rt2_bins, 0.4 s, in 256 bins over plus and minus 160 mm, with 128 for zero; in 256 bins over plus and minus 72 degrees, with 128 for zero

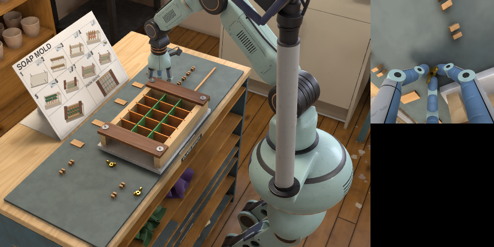R 525 -122 25, -1 -1 -100, -54 84 0, 15, tips 0 -15 147, 13 8 147, -13 9 147. Base. Camera -287 1176 1168, 35 -66 -66, -88 -48 1

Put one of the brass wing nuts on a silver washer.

0 128 128 146 128 128 128 235 128 126 128 130 130 128 130 127 128 128 128 128
